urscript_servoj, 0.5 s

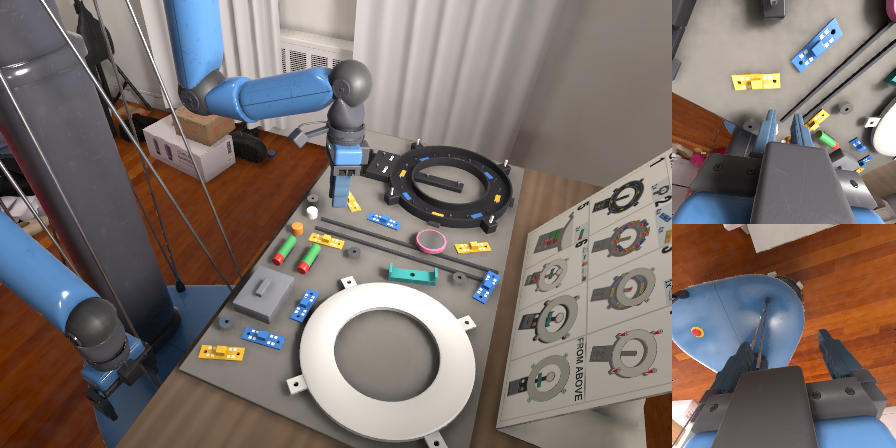R joints -2 -34 86 0 -52 2, 136 -214 554, 0 0 -100, 0 -100 0, 94. L joints 5 -11 123 9 -112 36, 355 204 822, 1 -15 -99, 61 -79 12, 23. Torso joints 659. Base. Camera 658 -408 1393, -32 65 -69, 88 47 3
servoj([-0.0281, -0.5925, 1.5018, -0.0001, -0.9092, 0.0282]) # right
rq_move(0) # right
servoj([0.0791, -0.1975, 2.1464, 0.1610, -1.9479, 0.6324]) # left
rq_move(191) # left
set_torso([0.659])
set_base([0.000, 0.000, 0.0000])

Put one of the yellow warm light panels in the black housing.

servoj([-0.0287, -0.5918, 1.5005, -0.0001, -0.9090, 0.0288]) # right
servoj([0.1309, -0.1828, 2.1391, 0.0564, -1.9558, 0.6686]) # left
set_base([0.000, 0.000, 0.0001])
